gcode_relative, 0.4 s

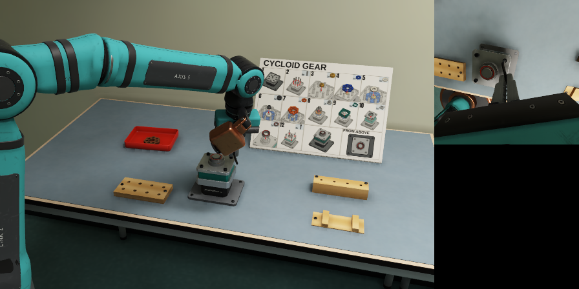R 538 -439 138, 10 10 -99, 29 -95 -6, 4. Camera -499 -557 749, 86 14 -49, 15 -99 -1

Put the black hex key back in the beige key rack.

G91 G1 X-0.3 Y-0.8 Z2.3 A0.2 B-0.2 C1.3 S0.5
